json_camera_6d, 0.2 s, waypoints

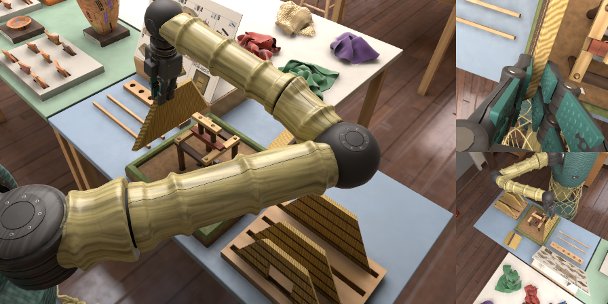R -172 -154 1035, -15 58 80, 70 64 -33, 12. Base. Camera 877, 0 -70 -72
{"arm": {"position": [-0.172, -0.154, 1.035], "rotation": [0.700, -0.511, 0.499, 0.698, 0.636, -0.329], "gripper": 0.012}, "base": [0.000, 0.000, 0.000]}

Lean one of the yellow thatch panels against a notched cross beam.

{"arm": {"position": [-0.171, -0.125, 1.062], "rotation": [0.699, -0.513, 0.497, 0.700, 0.635, -0.328], "gripper": 0.007}, "base": [0.000, 0.000, 0.000]}
